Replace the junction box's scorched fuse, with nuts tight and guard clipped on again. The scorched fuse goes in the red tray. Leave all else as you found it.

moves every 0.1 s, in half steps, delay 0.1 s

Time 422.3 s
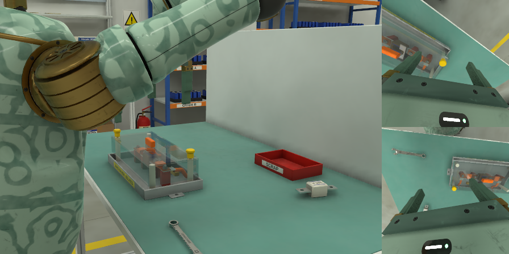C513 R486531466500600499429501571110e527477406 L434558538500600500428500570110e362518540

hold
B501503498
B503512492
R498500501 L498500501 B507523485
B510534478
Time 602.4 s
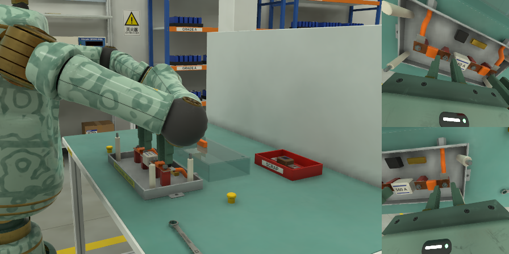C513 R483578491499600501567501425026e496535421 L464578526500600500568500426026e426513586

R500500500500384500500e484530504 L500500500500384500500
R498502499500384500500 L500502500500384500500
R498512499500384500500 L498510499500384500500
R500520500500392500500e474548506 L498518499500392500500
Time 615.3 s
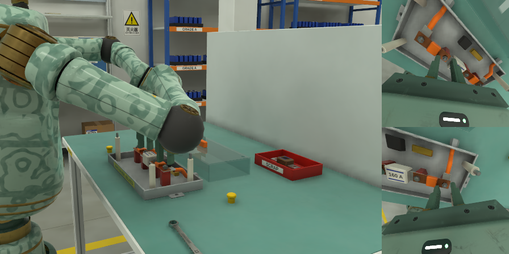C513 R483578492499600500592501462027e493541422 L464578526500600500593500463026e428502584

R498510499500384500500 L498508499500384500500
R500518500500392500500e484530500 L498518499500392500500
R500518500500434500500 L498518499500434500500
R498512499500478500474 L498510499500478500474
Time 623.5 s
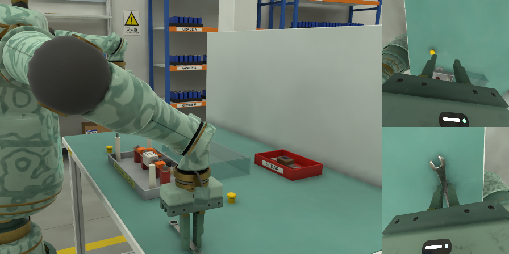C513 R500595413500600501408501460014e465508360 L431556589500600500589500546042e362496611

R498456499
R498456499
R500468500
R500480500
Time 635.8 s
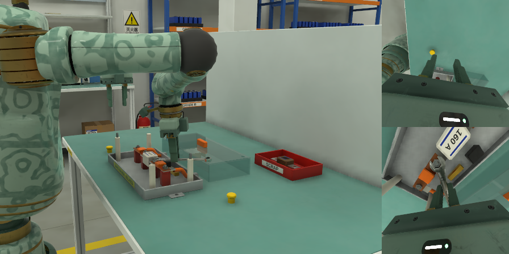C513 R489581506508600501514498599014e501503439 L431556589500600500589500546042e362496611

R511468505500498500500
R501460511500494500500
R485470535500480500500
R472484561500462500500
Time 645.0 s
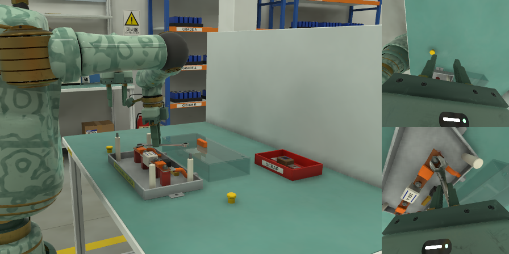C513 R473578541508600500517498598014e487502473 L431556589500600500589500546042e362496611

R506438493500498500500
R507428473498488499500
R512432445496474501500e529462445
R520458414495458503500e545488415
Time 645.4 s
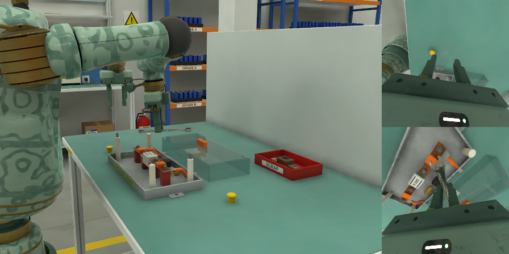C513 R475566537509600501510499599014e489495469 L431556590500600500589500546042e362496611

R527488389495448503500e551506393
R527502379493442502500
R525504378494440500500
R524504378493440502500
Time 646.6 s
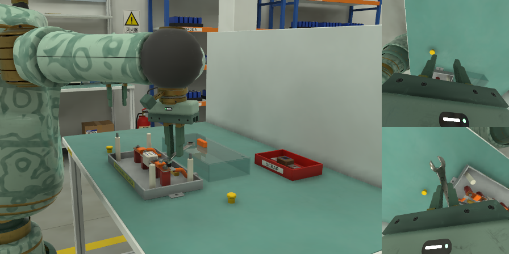C513 R491564459504600501406503535014e493504389 L431556589500600500589500546042e362496611

R523508380496442501500
R524504378498440501500
R522502377498440501500
R522516386498446501500
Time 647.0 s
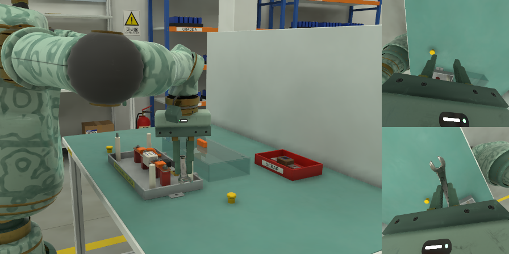C513 R497565432502600501401502490014e474506366 L431556589500600500589500546042e362496611

R521534402498452501500
R517562436498468501500
R510586470498486499500
R505586489499494498500
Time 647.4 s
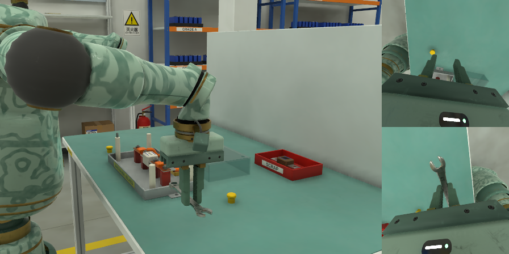C513 R501576415500600500408500461014e460505357 L431556589500600500589500546042e362496611

R501574496
R498562499
R496552499
R498534499
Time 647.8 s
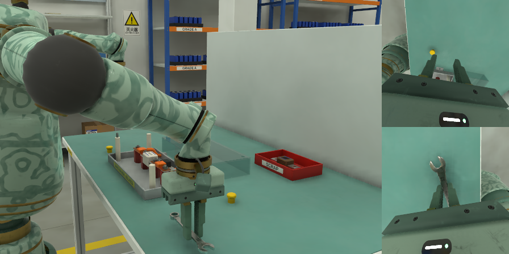C513 R501592414501600500409501459014e464507359 L431556589500600500589500546042e362496611

R500518500
hold
R498502499
hold
hold
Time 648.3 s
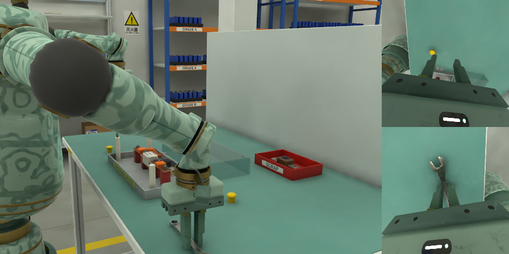C513 R501595414501600501409501460014e465508360 L431556589500600500589500546042e362495611

R500500500500500500517
hold
hold
hold
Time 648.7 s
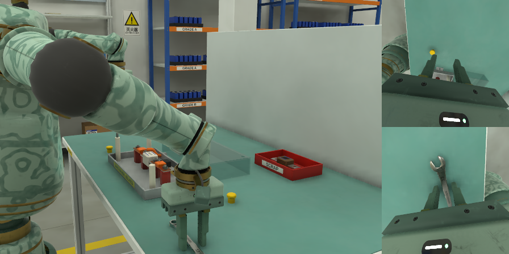C513 R501596414501600501409501460031e465508360 L431556589500600500589500546042e362496611

R501496498 L502500499500500500492
R501478498 L522500487
R500454500 L546500475
R502428507 L573504459
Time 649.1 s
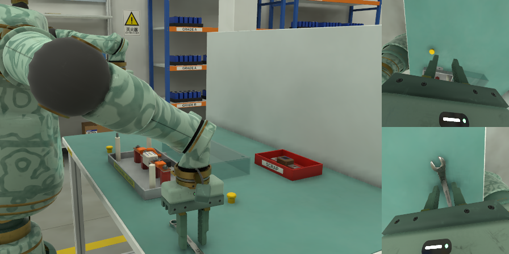C513 R501592414501600501409501460031e463507359 L434556587500600500589500546034e369494611

R508412519500500500512 L592506448
R518426544 L600508443
R529450570499498502500 L602508442501500498500e616488466
R541474587499496502500e582508559 L602510442e612490457
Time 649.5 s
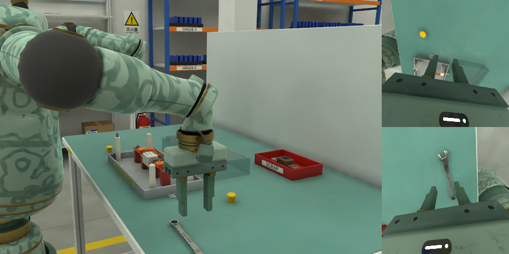C513 R504576421501600501409502459043e468507362 L454557576499600500589501546034e394491606

R548492595e587502572 L604508442
R545496598500498500500 L604504442
R543498598500496500500 L604504442
R545498598 L604506442
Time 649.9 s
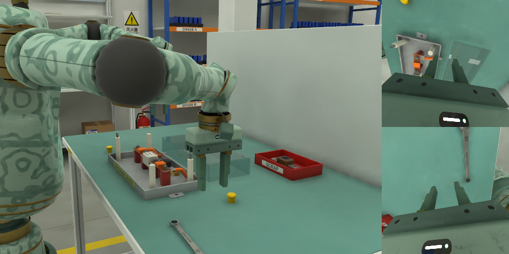C513 R513574439500600500409500457043e483508375 L474559565499600500589501546034e412491597

R545500596501498498500 L602506440
R541510589 L602504442
R534520577502498499500 L594506448501500496500
R522536551 L572522461
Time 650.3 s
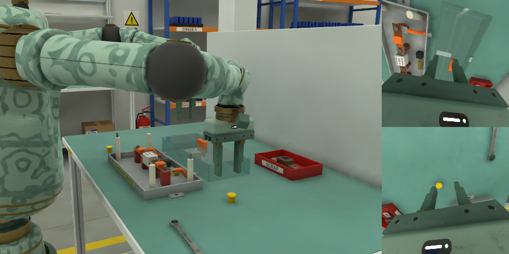C513 R523574460500600499410500456043e495509394 L497561552499600500589501546034e432495578

R510546525 L546538473
R502544509 L524544488
R498532501 L510540501
R498520499 L503526503
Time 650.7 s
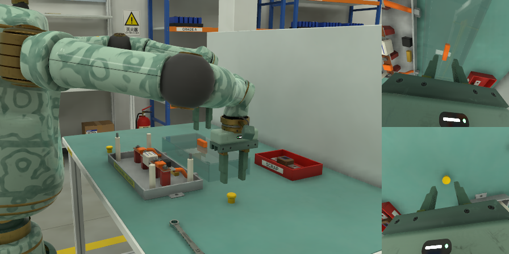C513 R526583467500600500411500455043e498514402 L509568545500600500589500546034e440503564

R498510499 L499512502
L498504501
hold
hold
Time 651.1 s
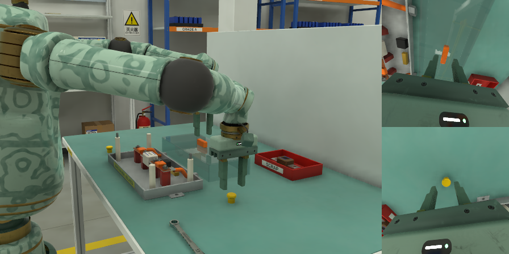C513 R526586467501600500411501455043e498515403 L509572545500600500589500546034e440506564

hold
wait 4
L498512499
L496528499
L497532497
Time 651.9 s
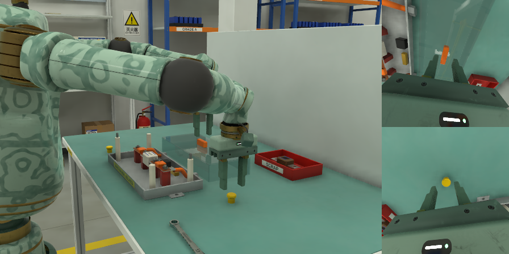C513 R526586467501600501411501455043e498515402 L509573546501600500589499546034e440506564

L497530497e503512495
L499522498
L500512500
hold
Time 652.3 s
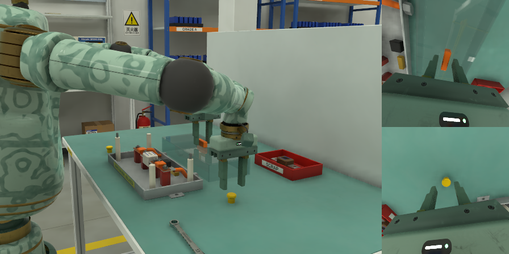C513 R526586467501600501411501455043e498515402 L509580545500600500589500546034e441510563

L498500499
L498500499500500500466
hold
hold
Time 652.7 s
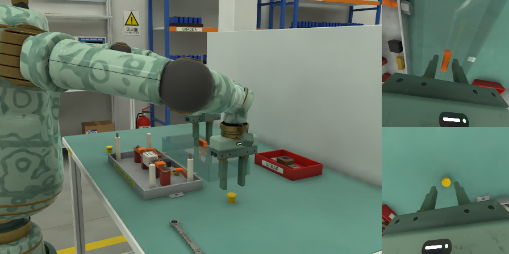C513 R526586467501600501411501455043e498515402 L509581545500600500589500546032e441510563

hold
L498494499
L498480499
L498462499
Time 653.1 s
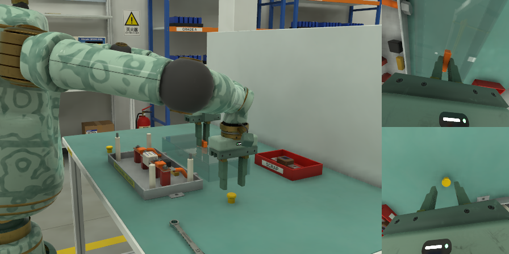C513 R526586467501600500411501455043e498515402 L509581545500600500589500546014e441510563

L498452499
L500450500
R498500499 L501462498
L500476500
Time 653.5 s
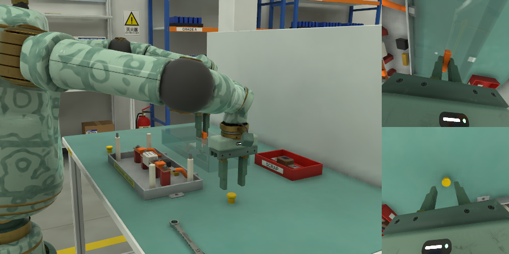C513 R526586467501600501411501455043e498515402 L509571545500600500589500546014e440504565

hold
hold
hold
L498468499
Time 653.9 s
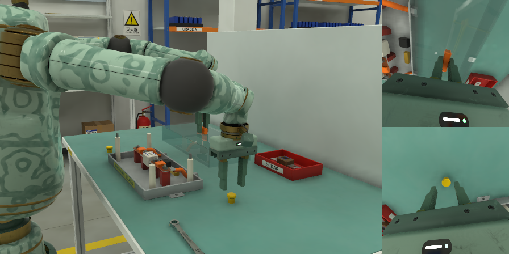C513 R526586467501600500411501455043e498515402 L509570545500600500589500546014e440504565

L499438498
L497414495500500500500e496450499
L488406489e493442502
L462430470e479446524
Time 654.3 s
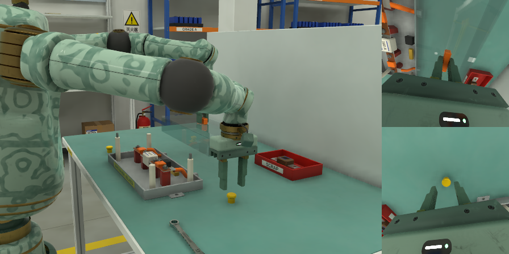C513 R526586467501600500411501455043e498515402 L508559545500600500589500546014e440497565

L433464449e471454540
L411486438e469460541
L402494431e471462532
L399496426e477462519
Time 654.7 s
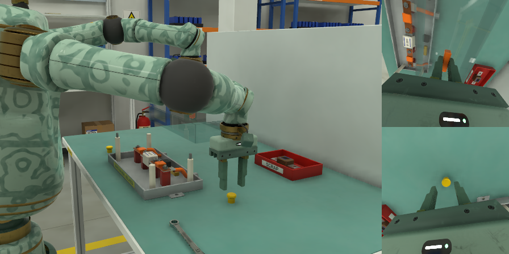C513 R526586467501600500411501455043e498515402 L493549533501600501588499547014e432485574

L402496425e484464506
L412500434e490474499
L429504448e495480495
L456520470
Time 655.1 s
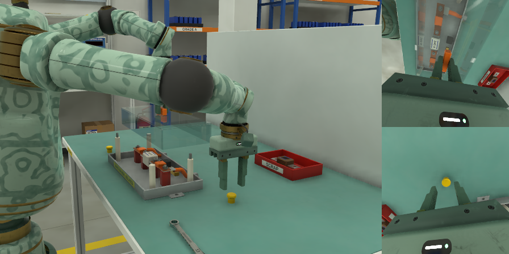C513 R526586467501600501411501455043e498515402 L475549520501600500588499547014e430479574

L481536487
L493546494
L499544498
L498538499
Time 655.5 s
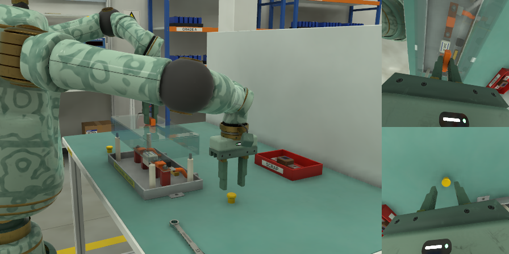C513 R526586467501600500411501455043e498515402 L470557516500600500589500546014e432482574

L496534499
L496522499
L498508501
L498500499
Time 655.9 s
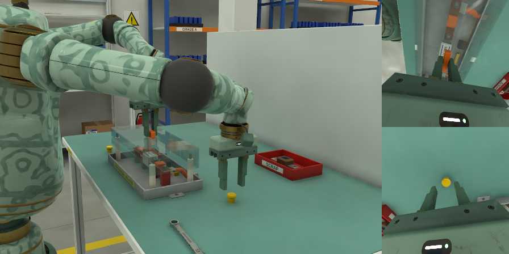C513 R526586467501600500411501455043e498515402 L469565516500600500589500546014e433487574

L498498499
hold
hold
hold
L498500499
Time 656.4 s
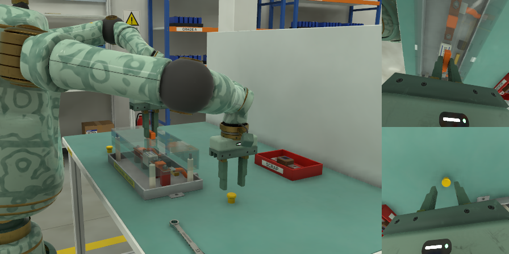C513 R526586467501600500411501455043e498515402 L469566516500600500589500546014e433488574

L496506499498500499500
L496506499
L498504499
L498506499
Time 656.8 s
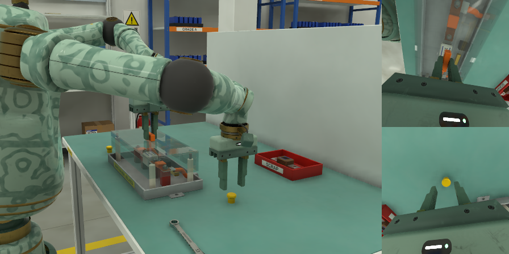C513 R526586467501600500411501455043e498515402 L469568516500600499589500546014e433489574

L499506498
L498504499
L498504499
hold
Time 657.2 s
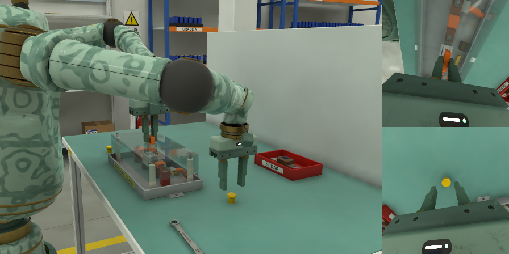C513 R526586467501600501411501455043e498515402 L469570516500600499589500546014e434490574

hold
hold
L498502499
L498508499
L499508498
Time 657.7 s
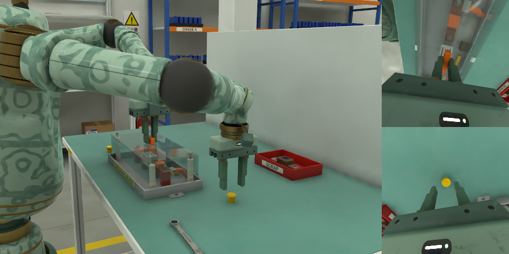C513 R526586467501600501411501455043e498515402 L469571516500600499589500546014e434492574

L499504498499500502500
L499502498
hold
hold
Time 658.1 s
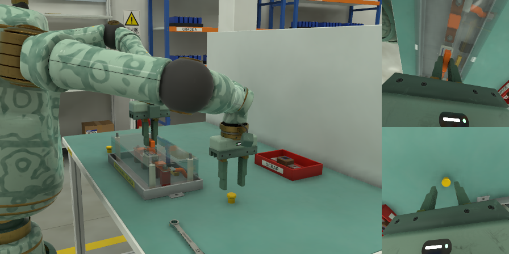C513 R526586467501600501411501455043e498515402 L469572515500600500589500546014e434492574

L498504499499500502520
hold
hold
hold
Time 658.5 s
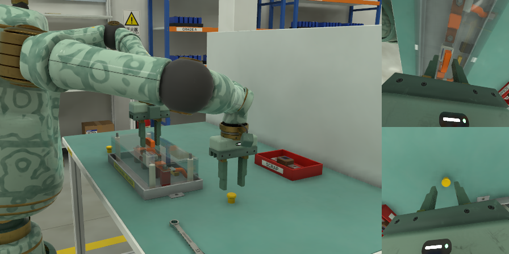C513 R526586467501600501411501455043e498515402 L469573515499600500589501546034e434492573

L498486501
R498498499 L497464503
R499498498 L482458522500500500508
R499498498 L457474553
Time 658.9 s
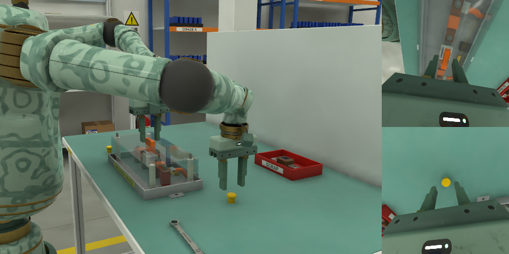C513 R526586467501600501411501455043e498515402 L468568516499600500589501546034e434490574

L440488579
R498498499 L428496593
L423500596500500500500
R499498498 L421502597
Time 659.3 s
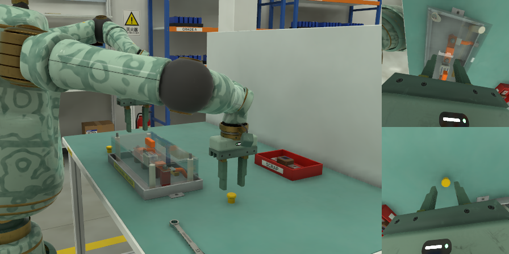C513 R526586467501600501411501455043e498515402 L455565534500600499589500546042e420487589

L423500598
L425500598
L425504596
L425508596
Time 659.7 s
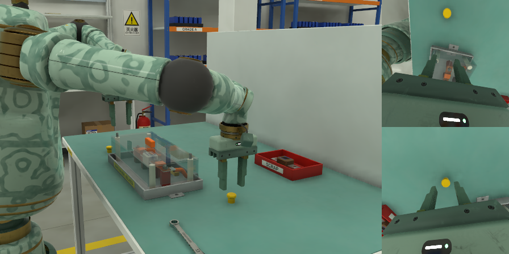C513 R526586467501600501411501455043e498515402 L438566556500600499589500546042e395489606

L433522582
L450540555
L471554532
R501500498 L488560513
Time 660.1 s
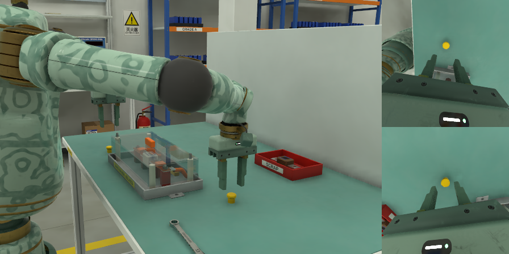C513 R525586467501600501411501455043e498515402 L426572571500600499589500546042e371497612

L495558505
R499498498 L498548501
L498534499
R498498499500498500500 L498518499
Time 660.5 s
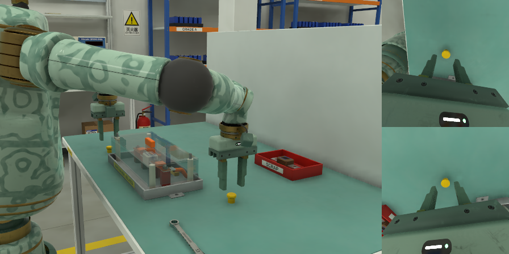C513 R525586466501600500411501455043e498515402 L425584572499600499589501546042e371503612

L500506500
hold
hold
R500500500
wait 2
R501514498 L498516499e504500501
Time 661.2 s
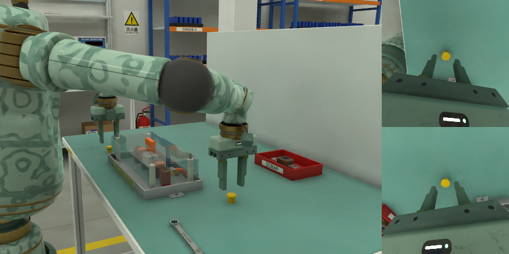C513 R525586467501600500411501454043e498515402 L425586572500600499589501546042e372504612

R501530498 L499530502501500498500
R500534500 L499532502
R500528500 L499528502
R500520500 L498520499
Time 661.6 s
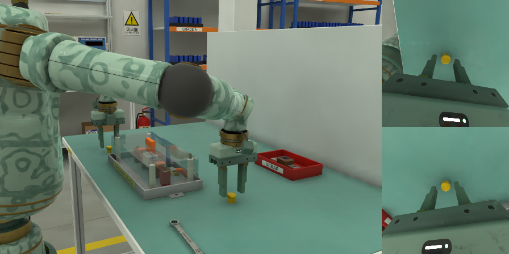C513 R526591466501600500411501454043e497518402 L425591572500600500589500546042e373505612

R500512500 L499512498
R498506499
hold
L500500500
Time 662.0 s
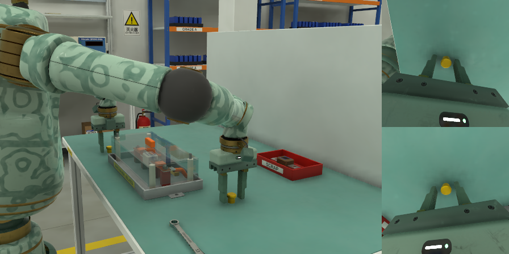C513 R526594467501600500411501454043e497520403 L425594572500600500589500546042e374507612

R501498498498500499460 L500500500500500500460
R501498498498500499460 L500498500500500500460
R500498500500500500467 L500498500500500500470
hold
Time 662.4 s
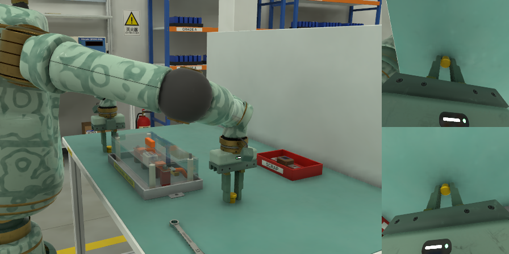C513 R526594466501600500411501454023e497519403 L425594572500600500589500546022e374507612

R498498499 L500498500
R498488499 L500488500
R500474500 L500476500
R499468502 L498470499
R500472500 L498470499
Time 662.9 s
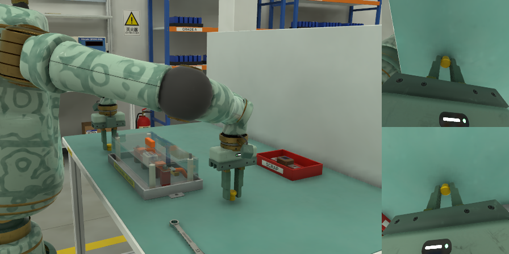C513 R526592466501600500411501454023e497518403 L425592572500600500589500546022e373506612

R498480499 L500478500
R498486499 L501488498
L499494498
hold
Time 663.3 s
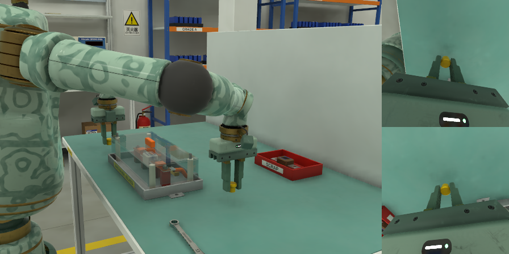C513 R526587466501600500411501454023e498516402 L425587572500600500589500546022e372504612

hold
hold
hold
R498476499 L498478501
R498450499e502470494 L498452501
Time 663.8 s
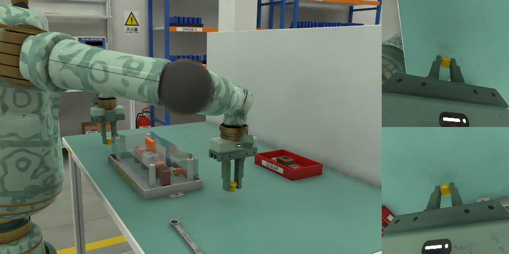C513 R526586466501600500411501454023e498516402 L425586572500600499589500546022e372504612

R496424501e502456492 L499426498
R488406507 L503410490
R469410525 L517410467
R445424544e504476509 L532424440e567438489
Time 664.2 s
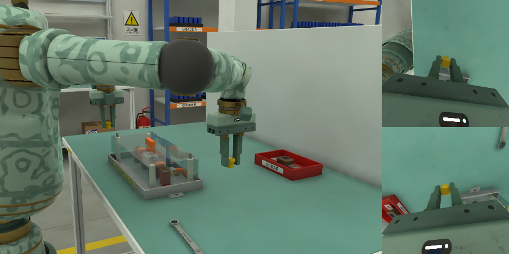C513 R524569468502600500411501454023e498508401 L426569571501600499589499546022e368498612

R427452557e511468538 L542452420
R416476567499500502500e513462553 L544476410500500500500
R419486566e512480551 L541486416
R432494555e509490546 L535490429
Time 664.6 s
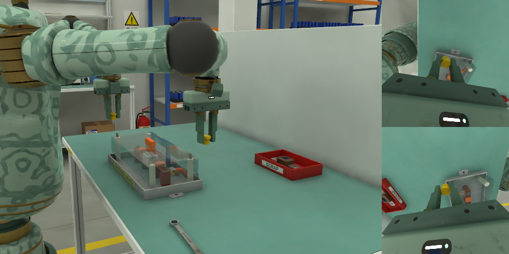C513 R505559483501600500411501454023e501499411 L436560551500600501589500546022e393484605

R456504534 L521502452
R479510515 L510512478
R494512507 L502512492
R499508502 L499508498
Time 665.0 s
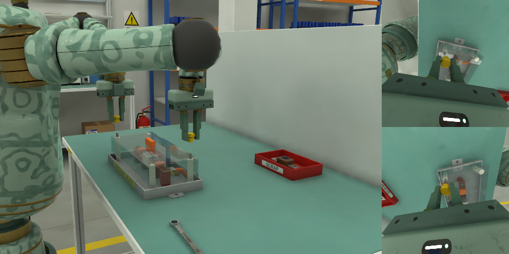C513 R500561487501600500411501454023e501499416 L439561545500600500589500546022e400483602

L499504498
hold
hold
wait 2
R498512499 L501512498
